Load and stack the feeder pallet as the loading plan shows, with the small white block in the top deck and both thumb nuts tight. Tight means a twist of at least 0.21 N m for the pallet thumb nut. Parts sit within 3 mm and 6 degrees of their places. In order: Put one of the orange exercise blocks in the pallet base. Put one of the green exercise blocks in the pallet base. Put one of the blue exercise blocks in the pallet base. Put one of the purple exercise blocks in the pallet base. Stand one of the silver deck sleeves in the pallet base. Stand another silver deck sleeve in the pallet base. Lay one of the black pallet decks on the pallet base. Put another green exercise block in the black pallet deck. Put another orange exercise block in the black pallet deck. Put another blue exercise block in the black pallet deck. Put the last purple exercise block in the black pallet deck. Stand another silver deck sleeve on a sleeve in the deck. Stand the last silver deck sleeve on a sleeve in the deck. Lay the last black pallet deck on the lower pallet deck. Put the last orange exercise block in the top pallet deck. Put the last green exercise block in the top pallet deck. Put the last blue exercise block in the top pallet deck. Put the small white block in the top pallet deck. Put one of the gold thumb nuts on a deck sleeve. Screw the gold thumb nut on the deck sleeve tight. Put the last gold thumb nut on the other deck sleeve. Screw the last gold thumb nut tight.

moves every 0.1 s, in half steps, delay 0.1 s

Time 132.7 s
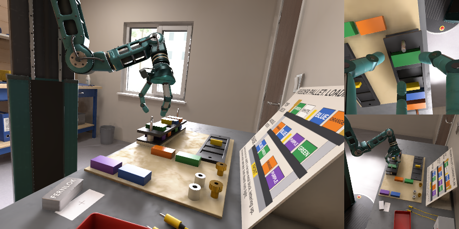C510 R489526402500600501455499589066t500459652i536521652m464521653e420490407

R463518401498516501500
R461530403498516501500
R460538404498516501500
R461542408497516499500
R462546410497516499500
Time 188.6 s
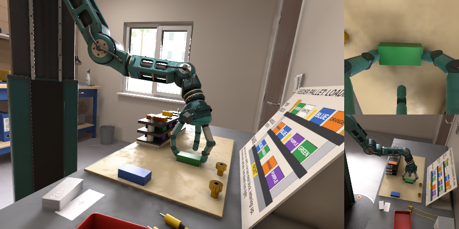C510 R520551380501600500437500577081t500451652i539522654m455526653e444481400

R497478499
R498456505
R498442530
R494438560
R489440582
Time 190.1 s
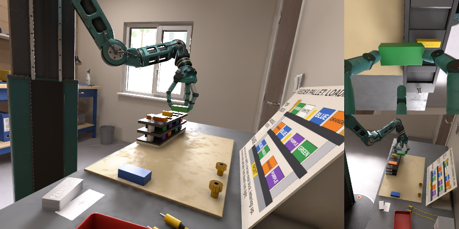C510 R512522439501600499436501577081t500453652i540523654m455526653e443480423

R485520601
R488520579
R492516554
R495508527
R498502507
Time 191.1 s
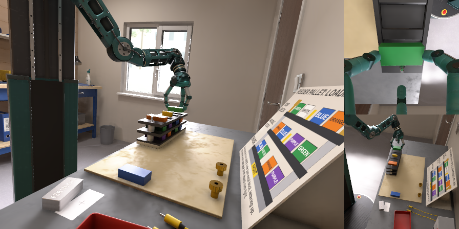C510 R509527461500600500436500577081t500453652i540523654m455526653e444474436

R497508499
R497512499
R497512499
R498512501
R500510500
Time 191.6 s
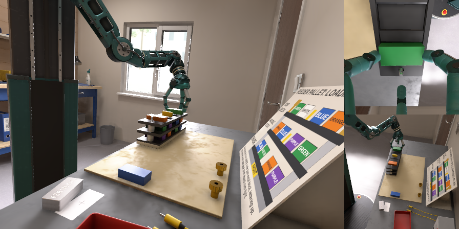C510 R509530461500600500436500577081t500453652i540523654m455526653e444474435

hold
hold
R500500500
hold
Rt500489500i509505500
Rt500481499i512507500
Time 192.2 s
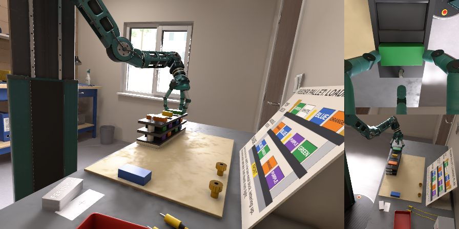C510 R509531461500600500436500577081t500453652i541523654m455526653e444474435

Rt500481499i512507500
Rt500490500i509505499
Rt500502501i501501499
Rt500507501i498499499
hold
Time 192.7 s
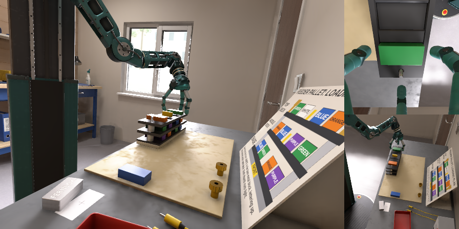C510 R509531461500600500436500577101t500437652i552530653m455526653e444474435

Rt500504500
hold
hold
R500486500t500504500i496498500
R498472494t500504500
R494470472500502500500t500504500
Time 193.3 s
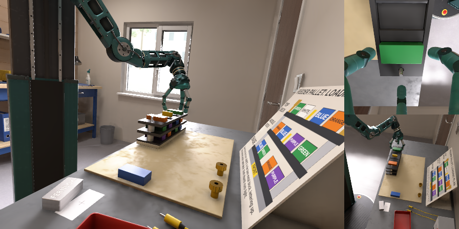C510 R509529461500600500436500577093t500444652i549528653m455526653e444474435

R489476446i497498500m503498500
R485482422t500506500i492495499m509495499
R481488405500502500500t500501500i499499500m499500500
R478492397
R475496394500502500500i503502500
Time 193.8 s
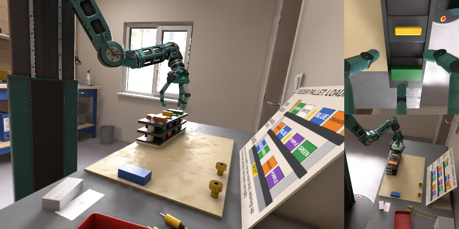C510 R505524442501600500437500578083t500449652i543525653m458524652e439481426

R475500394
R475504394499502503500
R475506394498504501500
R475508394
R474510392
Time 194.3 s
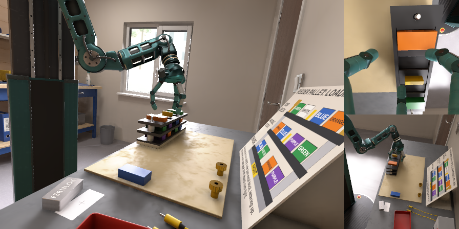C510 R499524413500600501439500579088t500448652i546526652m455526653e429488412

R475512394498502501500
R476518396
R476522396500502500500
R476526398500504500500
R477530400
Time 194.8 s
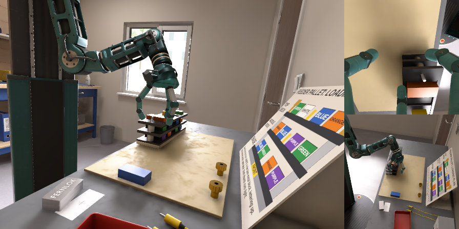C510 R492529384500600501440499580088t500448652i546526652m455526653e420491403

R479532406497502499500
R479532410
R479530416498502501500
R481528424
R486522437499502498500
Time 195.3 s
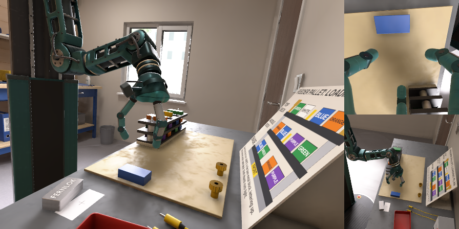C510 R487537359500600501442499581088t500448652i546526652m455526653e416491398

R490518453
R495510474
hold
hold
hold
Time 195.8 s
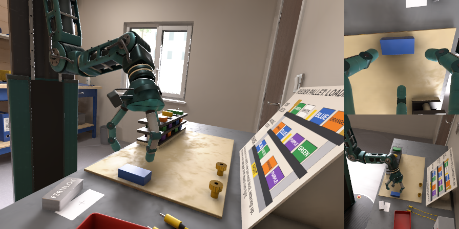C510 R485540351500600501443500582088t500448652i546526652m455526653e416491395

R500500500
hold
R504512499500498500500
R511534496498492501500
R511542496498492501500
R506532498500496500500
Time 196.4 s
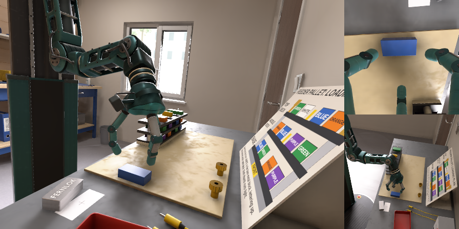C510 R486544351500600500440500580088t500448652i546526652m455526653e417491395

R502520499
R500518500
R500516500
R500512500
R500508500
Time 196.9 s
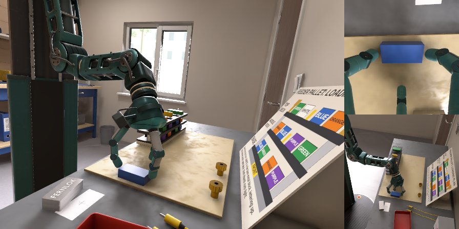C510 R487551350500600500439500579088t500448652i546526652m455526653e417491395

hold
hold
hold
Rt500504500i490494500
hold
hold
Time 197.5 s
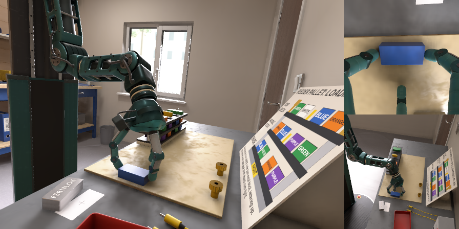C510 R487552350500600500439500579085t500449652i542524653m455526653e417491395

Rt500503500i490494499
Rt500505500i489494499
Rt500507500i489493498
Rt500510500i488493498
R500502500t500513499
Rt500515498
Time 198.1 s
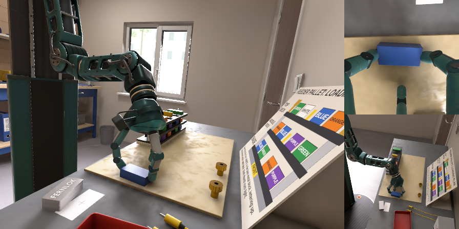C510 R487551350500600500439500579081t500449653i538522653m455526653e417491395

hold
hold
R498480501
R499456504
R506442528
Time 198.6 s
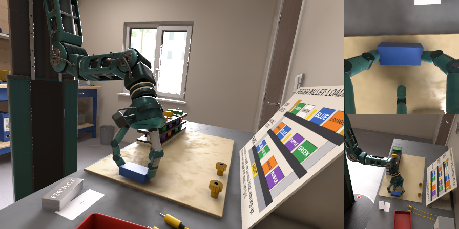C510 R487549350500600500439500579081t500451653i539522653m455526653e417491395

R509438561
R511442583
R510448594
R512454600501498502500
R515458601
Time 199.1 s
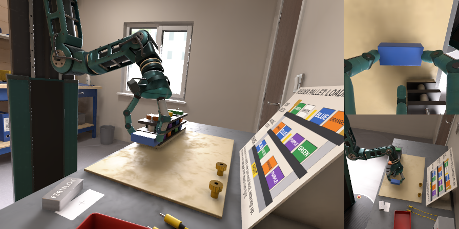C510 R489534370500600499439501579081t500451653i539523654m455526653e416492399

R515462603
R515464603502498499500
R517466607
R517468607
R519474606501498502500
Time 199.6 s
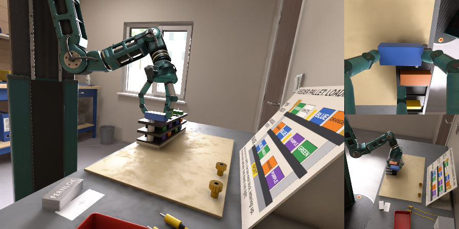C510 R492524398501600500438501578081t500451653i539523654m455526653e419491405

R517484608
R515498603
R514512593
R509526567
R505532538
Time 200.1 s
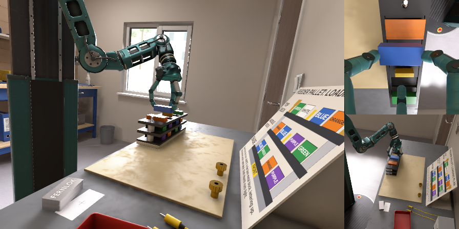C510 R496523425500600499437500578081t500451653i539523654m455526653e428488414

R502522516
hold
R499500498
R499500498
hold
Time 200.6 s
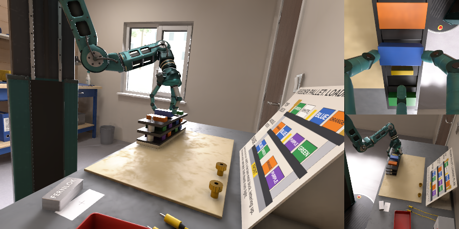C510 R497527428500600500437500578081t500451653i539523654m455526653e428488416

R497504499500498500500
R496510499
R496514499
R498512501
R500510500
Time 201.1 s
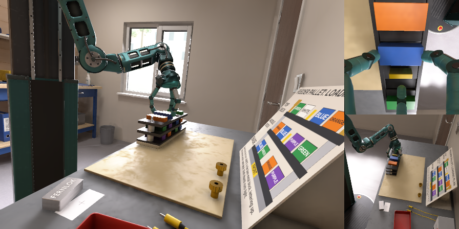C510 R496530428500600500436500577081t500451653i539523654m455526653e427488415

R500510500
hold
hold
Rt500490500i510506500
Rt500481499i512507500
Rt500480499i512507500
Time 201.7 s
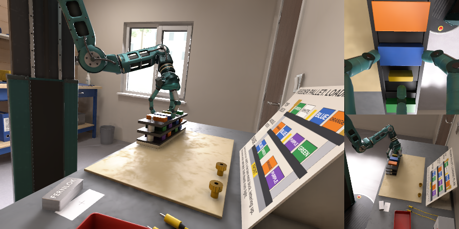C510 R496531428500600500436500577082t500451653i540523654m455526653e426488415

R500502500t500489499i508505499
Rt500503500i501501499
Rt500508500i498499499
Rt500508500
Rt500505500i498499500
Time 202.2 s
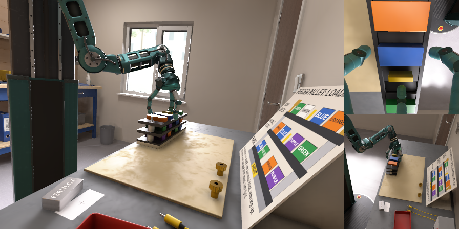C510 R496531428500600500436500577099t500437652i551529653m455526653e426488415

hold
hold
R500482500t500505501i496498500m505497500
R499466496t500510500i491495500m510494500
R490464478499508498500t500511500i490494500m510494500
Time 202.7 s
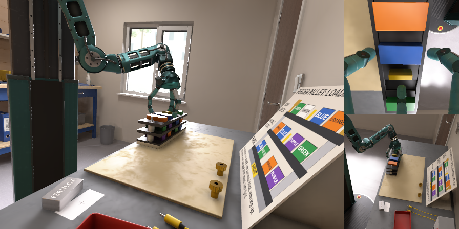C510 R496529428500600500436500577090t500444653i547527653m456525653e426488415

R479472454500516500500t500511500i490494500m510494500
R471484432501524502500t500512500i490494500m505497500
R464494417500528500500t500511500i495497500m505497500
R461502408500532500500t500505500i495497500
R459508402500534500500i497498499m503498499
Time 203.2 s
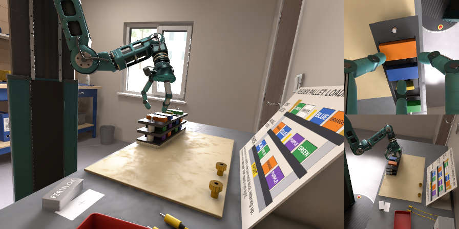C510 R489524412500600500452500588060t500462652i534520653m468519653e423490411

R458512400498534501500t500507498i489494497m510494497
R456514401498536501500t500502499i498499499m502499499
R458516400498536501500t500506499i494496499m506497499
R458518400498536501500t500498501i503502501m495503501
R458520400498536501500t500498501m495503501
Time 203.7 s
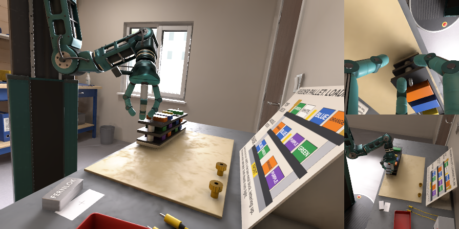C510 R478527385500600501484499599046t500467651i527516651m474515651e413492404

R459522402498536501500i504502501
R459524402498536501500
R461524401498536501500
R460524400498534501500
R461524401498534501500
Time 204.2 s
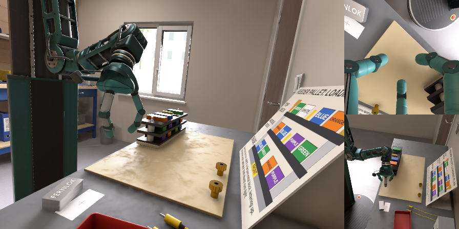C510 R467534358500600501518499598054t500465652i531518652m469518652e411492400

R462526405498532501500
R463524407498532501500
R465522415496530501500
R471520423496526501500
R475518437498522501500
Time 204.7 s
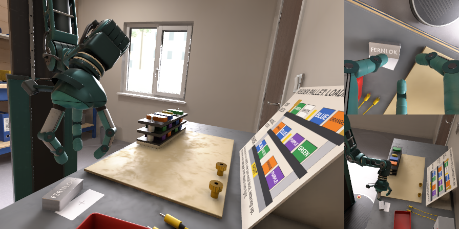C510 R456540333500600501546499589055t500465652i531518652m469518652e415491392

R481514452498518501500
R491506474498510501500
R497500492
hold
R500500500
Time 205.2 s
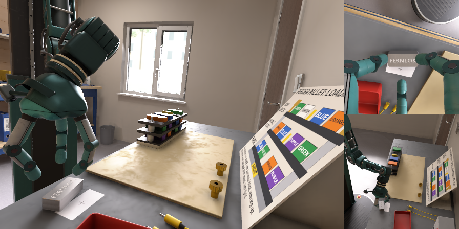C510 R453542324500600500556500583055t500465652i531518652m469518652e417490387

R500506500
R499526504
R500548506
R499546504
R499530503
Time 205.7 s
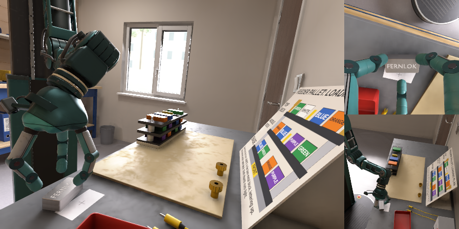C510 R453549325500600500555500583055t500465652i531518652m469518652e417490387

R500518500
R500512500
R500506500
R500502500
hold
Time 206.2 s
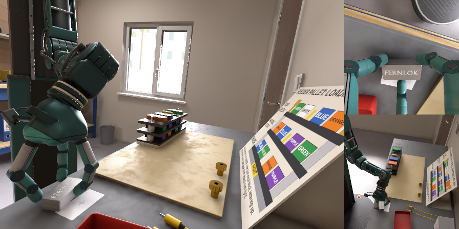C510 R453553325500600500555500583055t500465652i531518652m469518652e417490387

hold
R500502500t500502500i498499500m502499500
Rt500508500i493496500m506496500
R500502500t500512500i490494500m509495500
Rt500512500i490494500m506496500
Rt500512500i501501500m498501500
Rt500503498i495497497m508495497
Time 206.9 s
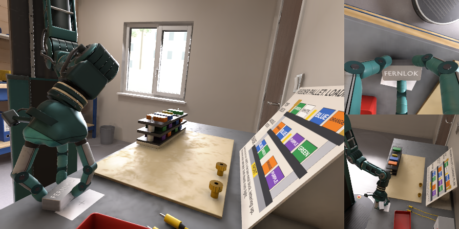C510 R453554325500600500555500583042t500473653i524514653m471517653e417490387

Rt500505496i489494494m517490493
Rt500507494i484491492m524487490
Rt500508496i486492494m522488491
Ri488494496m519490493
Ri490496496m520489492
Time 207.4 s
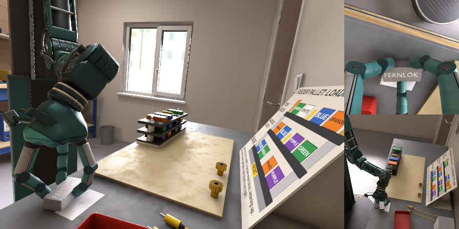C510 R453554325500600500555500583036t500478650i520512650m471517652e417490387

Ri490496496m520489492
R500492500t500506498i490497496m520489492
R500480500i489497496m520489492
R507468514500496500500i489498496m520489492
R517460543500490500500i489498496m520489492
